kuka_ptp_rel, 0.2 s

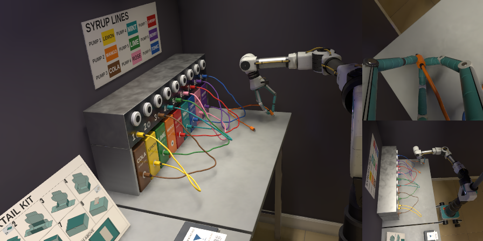R joints 91 73 -91 78 95 -108 -16, 435 -618 929, -38 5 -92, 86 38 -33, 10, tips 0 -18 197, 7 5 197, -7 4 197. Torso joints 346. Base. Camera 128 1101 1681, 40 -82 -41, -91 -39 -10

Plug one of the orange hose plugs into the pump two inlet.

PTP_REL {A1 -0.46, A2 5.80, A3 0.80, A4 14.32, A5 1.16, A6 3.52, A7 -7.41}
GRIP(23.2)
SET_torso({t1 0.9})
